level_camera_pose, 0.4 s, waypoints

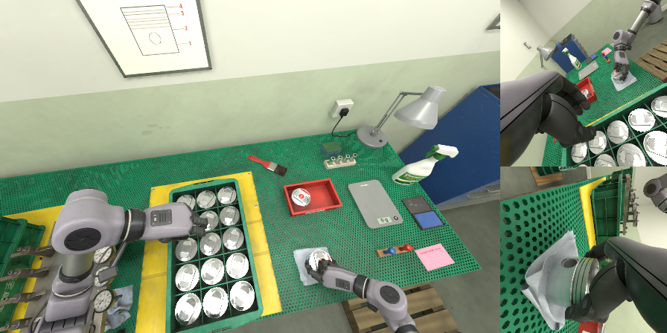R 269 785 56, -14 71 69, -98 0 -19, 76, tips 15 5 124, 25 97 125, 5 96 125, -12 43 56, -28 41 51. L -151 496 101, 17 98 5, -95 18 -26, 28, tips 15 -26 125, 22 -69 125, 5 -68 125, -11 -40 66, -27 -38 59. Base. Head 0 58. Camera 829, 0 85 53, 100 0 0
R567696264486571569402500481076t500500500i500500500m500500500r500500500l500500500 L462624275517598505405518474028t500500500i500500500m500500500r500500500l500500500 B500500500 E500500

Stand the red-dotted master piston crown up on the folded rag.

R567696264486571569402500481079t500499500i500501500m500501500 Lr500500499 E501500
